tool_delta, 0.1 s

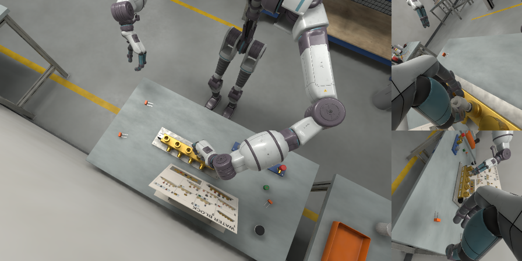R -318 1015 702, -35 86 -36, 72 0 -70, 48, tips 22 24 153, 30 92 155, 6 92 154. L 44 1090 210, -20 98 -7, 55 5 -83, 19, tips 22 -37 153, 34 -77 155, 9 -76 154. Camera 1219, 2 95 30, 100 -2 0

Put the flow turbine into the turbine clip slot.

R500500500t500500500i500500500 L501500506500500500485t502481495i498512496m500506498
